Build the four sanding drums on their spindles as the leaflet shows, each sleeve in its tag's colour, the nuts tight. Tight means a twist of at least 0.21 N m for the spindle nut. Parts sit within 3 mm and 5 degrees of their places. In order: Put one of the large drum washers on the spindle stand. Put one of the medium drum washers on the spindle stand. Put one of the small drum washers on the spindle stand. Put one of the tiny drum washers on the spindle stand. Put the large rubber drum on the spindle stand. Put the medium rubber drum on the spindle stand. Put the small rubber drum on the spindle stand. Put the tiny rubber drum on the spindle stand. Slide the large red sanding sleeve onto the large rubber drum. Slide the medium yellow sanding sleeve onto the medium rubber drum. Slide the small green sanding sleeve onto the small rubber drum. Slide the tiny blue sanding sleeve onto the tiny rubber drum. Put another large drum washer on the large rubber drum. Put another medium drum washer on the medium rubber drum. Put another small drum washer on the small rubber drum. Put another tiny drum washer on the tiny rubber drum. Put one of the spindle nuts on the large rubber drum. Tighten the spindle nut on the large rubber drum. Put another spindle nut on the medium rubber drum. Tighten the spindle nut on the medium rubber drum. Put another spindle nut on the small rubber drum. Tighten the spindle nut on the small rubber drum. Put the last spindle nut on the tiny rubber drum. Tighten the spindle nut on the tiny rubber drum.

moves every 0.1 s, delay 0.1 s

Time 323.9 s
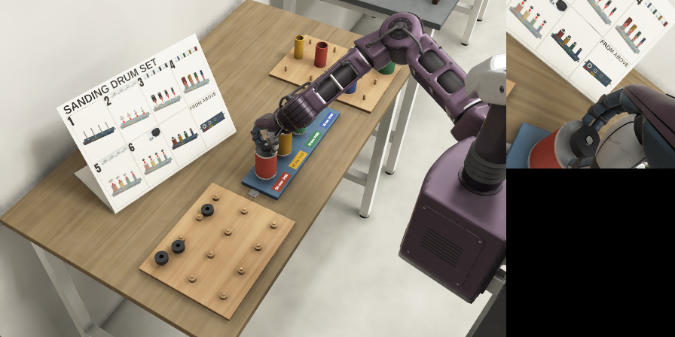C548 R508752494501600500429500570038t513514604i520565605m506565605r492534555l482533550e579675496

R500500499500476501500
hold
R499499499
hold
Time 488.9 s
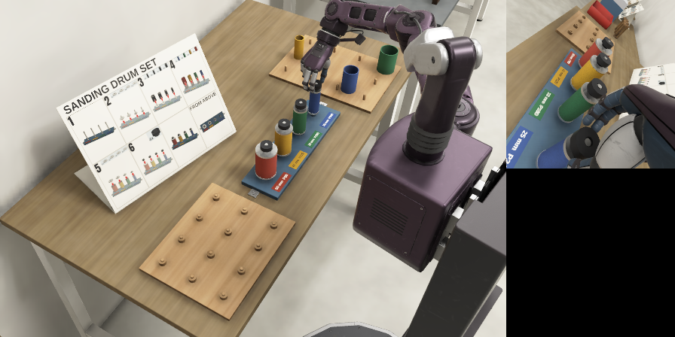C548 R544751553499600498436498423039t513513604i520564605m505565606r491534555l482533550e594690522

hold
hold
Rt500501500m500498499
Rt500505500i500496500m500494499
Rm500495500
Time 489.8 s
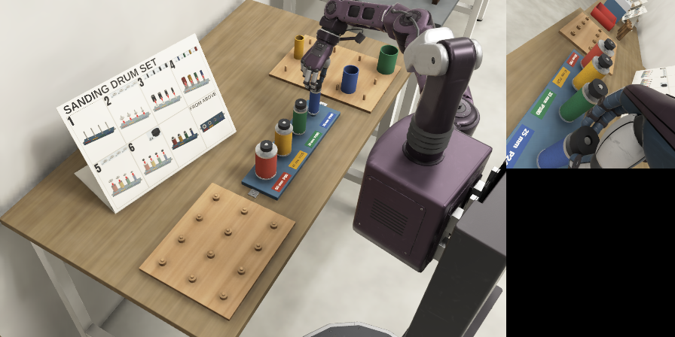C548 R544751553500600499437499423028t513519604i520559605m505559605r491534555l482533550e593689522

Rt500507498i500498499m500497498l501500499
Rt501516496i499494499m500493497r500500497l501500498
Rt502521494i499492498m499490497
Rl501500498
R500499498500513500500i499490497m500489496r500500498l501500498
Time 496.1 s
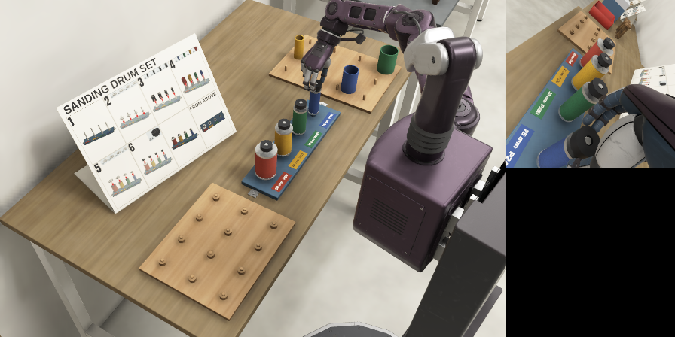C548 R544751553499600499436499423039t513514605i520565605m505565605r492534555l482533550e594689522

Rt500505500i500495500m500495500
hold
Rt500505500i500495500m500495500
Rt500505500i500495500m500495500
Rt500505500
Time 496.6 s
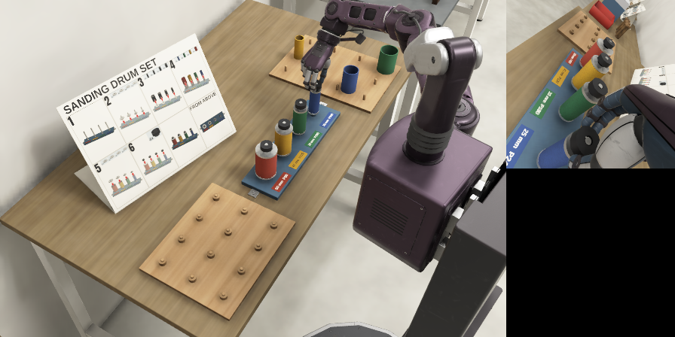C548 R544751553499600499436499424030t513518605i520560605m505560605r492534555l482533550e594689522

Rt500503499i500499500m500498499
R500499499t501511497i499496499m500495498r500500498l500500499
Rt502519495i499492498m500491497l500500498
R500499499500511500500t502521494i499490497m500490496r500500497l501500498
R500500498500530499500i499489497m500488496l501500498
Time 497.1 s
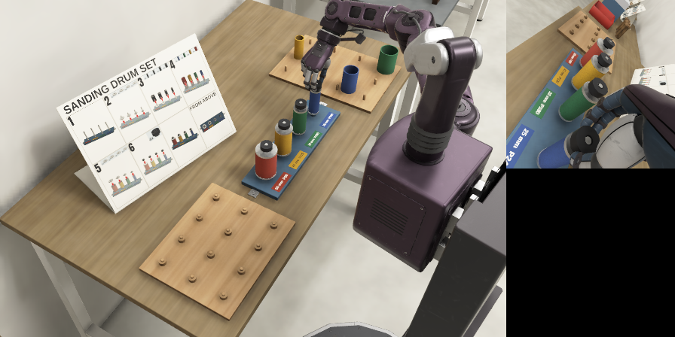C548 R544751553499600499436499424026t513520604i520558605m505559605r492534554l482533549e594689522

R501499498500545499500t501521494r500500498l501500498
R501499498500551500500r500500498l500500498
R500499499500551500500r500500498l500500498
R500499499500548500500
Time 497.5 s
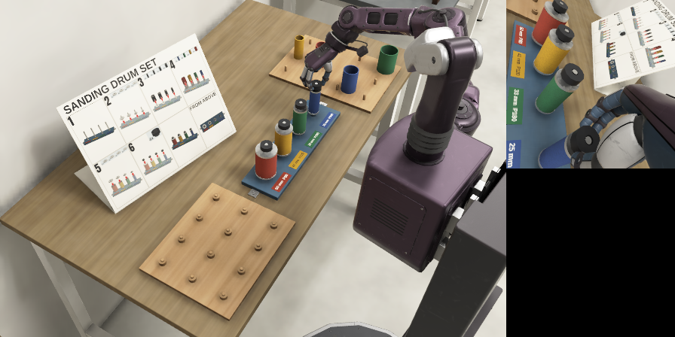C548 R544751553500600499403500475025t512521604i520558605m506558605r492534551l483533546e610687520

R501500499500545500500t503520494r500500498l500500498
R501500499500540500500e517495494
R501500499500537500500e514501495
R501500498500537500500t504520494r499501498l500501499e510509497
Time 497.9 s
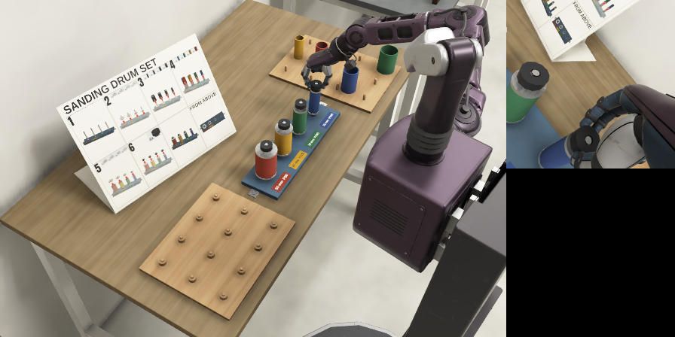C548 R544751552500600499404501528025t512521604i521558605m506559605r492534549l482533544e620684517

R501500498500541499500e504512500
R501499499500545499500
R500499499501548499500
R500499499501551499500
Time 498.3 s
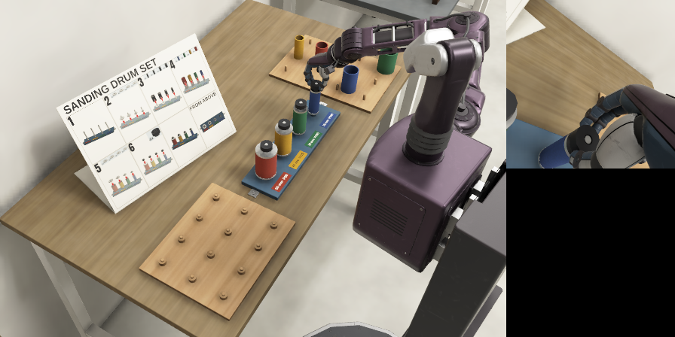C548 R544751553499600498440501580025t514521605i521558605m506558605r491534548l482534543e621687516

R500500499500553499500e465497510
R500500499500553499500e457492510
R500500498500553498500e449482508
R500500498499550498500e445469503
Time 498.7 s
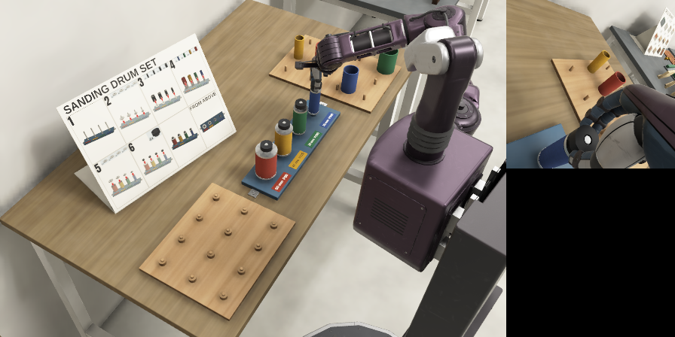C548 R544751553498600499508501600025t514521605i521558605m506558605r491534548l482534543e609686520

R501499499500534498500e460473499
R501498499501516498500
R501499499500504499500t501520493i498489497r500501499l500501499
hold
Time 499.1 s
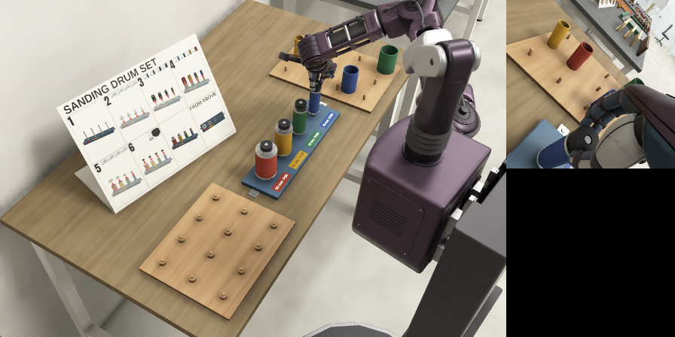C548 R544751553499600499546501589024t514521605i520558605m505558605r491534548l482534543e594677521

hold
R501499498t500512497i499494499m500494498
Rt500501500i500499500m500499500l500499501
Rt500498500i500502500m500502500r500499501
Rt500496500i500504500m500504500
Rt499494500i500507500m500507500r500500501l500500501
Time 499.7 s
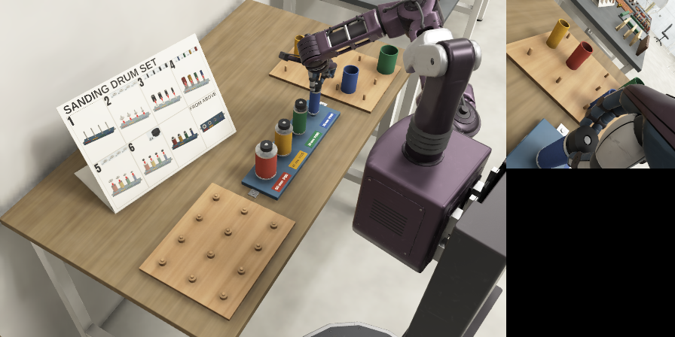C548 R544751553499600499546501589028t515519605i521559605m506559606r491535547l481534543e593677521

Ri499507500r500500503l501498502
Rt499497500i499503500m500503500l501499504
Rt499500500r500499506
R500499499500490500500i500499500
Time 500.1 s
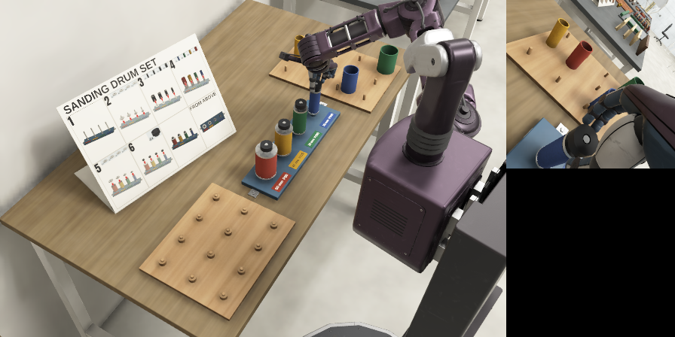C548 R544751552500600499546501589040t514513605i520566605m506565606r492534550l482533545e593677521

R500499499500468500500l500500501
R500500498500450501500r500500502l500500501e546511498
R500500498500442501500l500500501e557523495
R501499499501442501500l500500501e555527491
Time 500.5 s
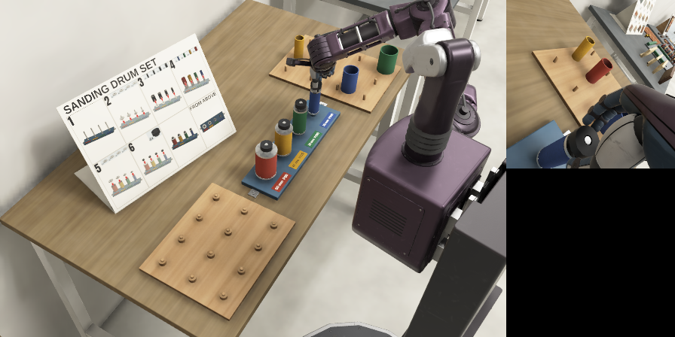C548 R544752552500600498509502600038t513514605i520565605m506565605r492534554l482533548e603678520

R502499500501443501500l500500501
R501499499500446501500
R499498499500453502500l501500501
R499499499500459502500
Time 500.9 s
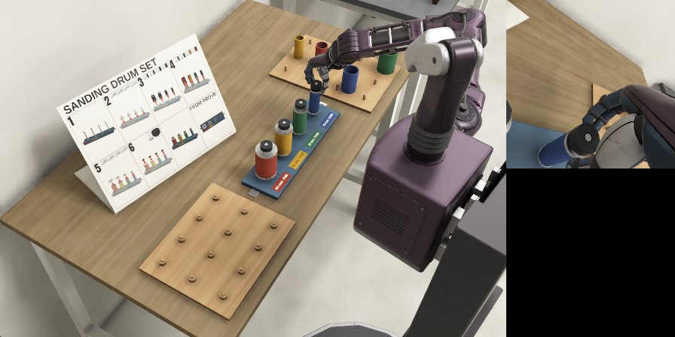C548 R544752552501600498437502577038t513514605i520565605m506565605r492534555l482533549e620686517

R500499500500462502500
R500500500500462501500
R499499500501461501500
R499500499501459501500
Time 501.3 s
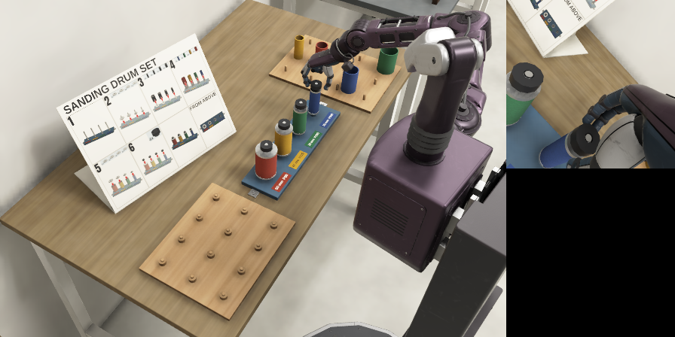C548 R544752553500600498405501532038t513514605i520565605m506565605r492534555l482533550e621686516

R499499498500452501500
R499499498500446501500
R498499498500449501500
R498499498500454501500e454508507
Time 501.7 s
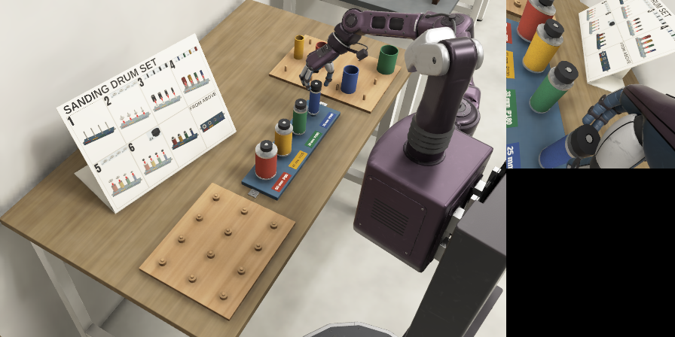C548 R544751553500600499405500469038t513514605i520565605m506565605r492534555l482533550e612690519

R499500498500462500500e455500504
R500499499500477500500
hold
hold
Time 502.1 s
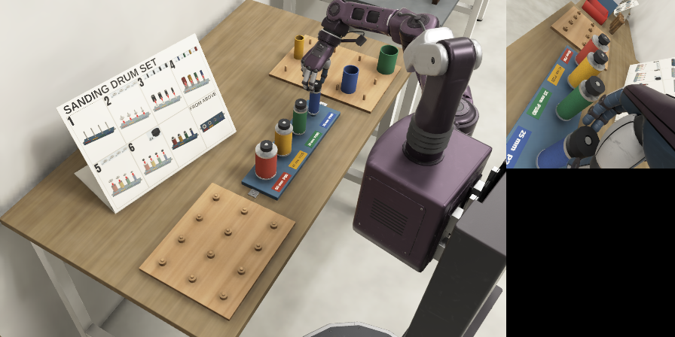C548 R544752553499600498433498426038t513514605i520565605m506565605r492534555l482533550e596692522

R501499498501500499500
hold
Rt500505500i500495500m500495500
hold
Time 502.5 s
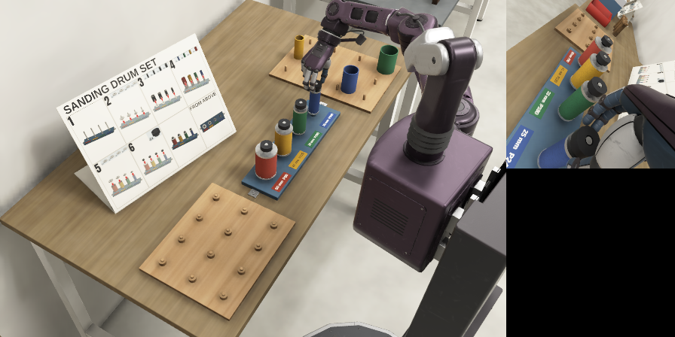C548 R544752553500600499434499425038t513514605i520565605m506565605r492534555l482533550e596691522

Rt499505500i500495500m500494500
Rt499505500i500495500m500494500
Rt500502500i500495500
Rt500506498i500498499m500497498
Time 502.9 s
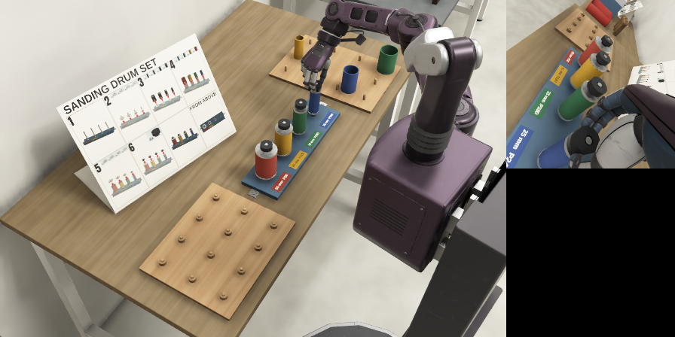C548 R544752553500600499434499425028t513519605i520559605m506559606r492534555l482533550e596691522

Rt501514496i499495498m499494497r500500498l500500498
Rt502522493i499492497m499491495
R500499499500507500500m499490496r500500497
R500498499500527500500t501516496i499493499m500491497l501500498e530492499
